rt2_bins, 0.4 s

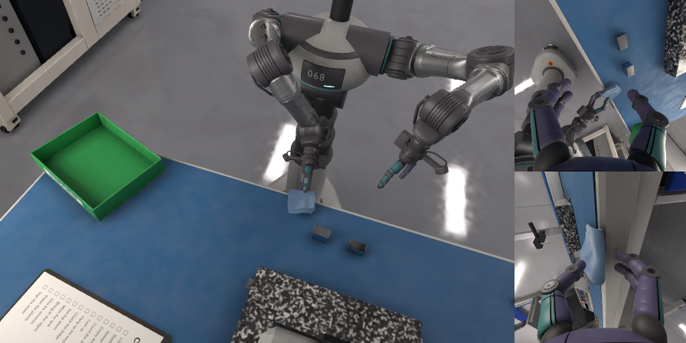R 379 43 865, 93 14 -34, -34 -4 -94, 31, tips 0 -21 96, 8 21 97, -8 21 97. L 399 212 1020, 17 -22 -96, 84 -48 26, 60, tips 0 36 96, 8 -36 97, -8 -35 97. Camera 935 100 1622, -59 -19 -78, -34 94 2

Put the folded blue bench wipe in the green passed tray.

0 130 128 128 127 131 128 208 128 133 128 128 124 128 128 123 128 128 128 128 128 128 128 70 128 128 128 128 128 128 128 128 128
